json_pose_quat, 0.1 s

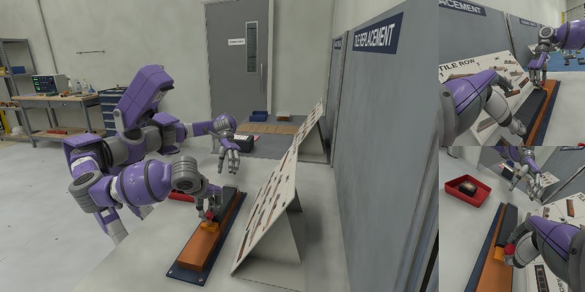R 598 -58 84, 0 1 -100, -14 99 1, 27, tips 16 26 125, 24 68 126, 6 67 126, -10 40 66. L 514 136 137, 20 -50 -85, -88 29 -38, 86, tips 15 4 124, 24 -97 126, 7 -97 125, -10 -40 66. Base. Camera 1081 -535 561, -62 70 -35, 76 65 -5
{"right": {"position": [0.598, -0.058, 0.084], "rotation": [0.001, -0.072, 0.997, 0.004], "gripper": 0.027, "thumb": [0.016, 0.026, 0.125], "index": [0.024, 0.068, 0.126], "middle": [0.006, 0.067, 0.126], "ring": [-0.010, 0.040, 0.066]}, "left": {"position": [0.514, 0.136, 0.137], "rotation": [0.057, 0.530, -0.801, 0.272], "gripper": 0.086, "thumb": [0.015, 0.004, 0.124], "index": [0.024, -0.097, 0.126], "middle": [0.007, -0.097, 0.125], "ring": [-0.010, -0.040, 0.066]}, "base": [0.000, 0.000, 0.000]}

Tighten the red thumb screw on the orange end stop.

{"right": {"rotation": [0.001, -0.113, 0.994, 0.000], "gripper": 0.020, "thumb": [0.016, 0.034, 0.122], "index": [0.023, 0.063, 0.124], "middle": [0.005, 0.064, 0.124]}, "left": {"position": [0.514, 0.136, 0.138], "rotation": [0.057, 0.529, -0.801, 0.272], "thumb": [0.015, 0.004, 0.125], "middle": [0.007, -0.098, 0.125], "ring": [-0.010, -0.041, 0.065]}}
